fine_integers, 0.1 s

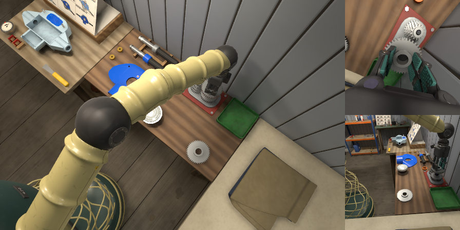R 978 -262 134, 0 0 -100, 96 27 0, 43. Camera 539 -383 1030, 24 19 -95, 63 -78 0
97794,-26228,13436,-19035,-24977,-47,4319

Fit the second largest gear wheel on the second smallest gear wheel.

97723,-26179,13153,-19044,-24983,-56,3349
